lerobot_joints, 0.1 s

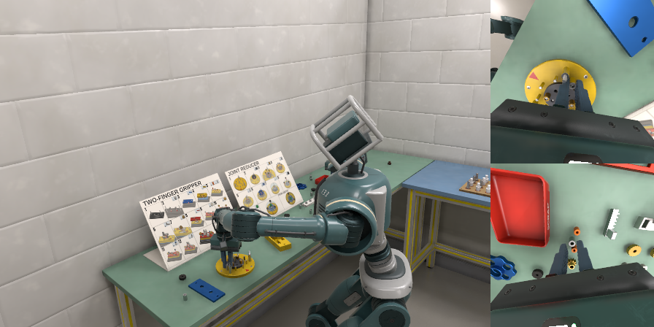R joints 91 104 -101 40 -83 84 37, 106 -812 46, -1 0 -100, -98 18 1, 18. L joints 101 23 -115 89 101 -70 -29, 490 95 35, 0 0 -100, 100 -1 0, 12. Torso joints 315. Base. Camera 63 1309 861, 25 -92 -31, -97 -24 -6
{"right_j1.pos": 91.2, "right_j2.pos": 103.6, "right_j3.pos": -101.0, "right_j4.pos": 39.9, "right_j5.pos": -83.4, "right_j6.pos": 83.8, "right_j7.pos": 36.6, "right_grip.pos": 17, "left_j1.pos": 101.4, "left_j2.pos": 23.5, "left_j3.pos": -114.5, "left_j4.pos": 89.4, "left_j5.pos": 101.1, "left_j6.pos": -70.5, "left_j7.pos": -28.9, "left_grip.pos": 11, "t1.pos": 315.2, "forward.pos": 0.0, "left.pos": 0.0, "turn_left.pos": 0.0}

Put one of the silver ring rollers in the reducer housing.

{"right_j1.pos": 94.7, "right_j2.pos": 102.9, "right_j3.pos": -108.3, "right_j4.pos": 39.0, "right_j5.pos": -80.6, "right_j6.pos": 80.8, "right_j7.pos": 36.2, "right_grip.pos": 17, "left_j1.pos": 101.1, "left_j2.pos": 23.4, "left_j3.pos": -114.7, "left_j4.pos": 89.3, "left_j5.pos": 101.0, "left_j6.pos": -70.3, "left_j7.pos": -28.8, "left_grip.pos": 0, "t1.pos": 316.7, "forward.pos": 0.1, "left.pos": 0.0, "turn_left.pos": 0.0}
